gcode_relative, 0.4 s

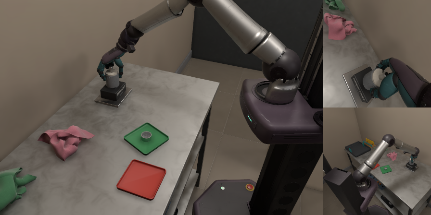R 651 -296 109, 0 -1 -100, 99 14 0, 51, tips 13 14 124, 23 80 125, 6 80 125, -10 43 56, -22 41 51. Base. Camera 483 784 766, -4 -79 -61, -100 4 2

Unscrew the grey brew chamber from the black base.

G91 G1 X0.0 Y-0.1 Z0.2 A-0.4 B-0.2 C38.7 S36.5
M100 (thumb) 1.6 0.1 -0.3
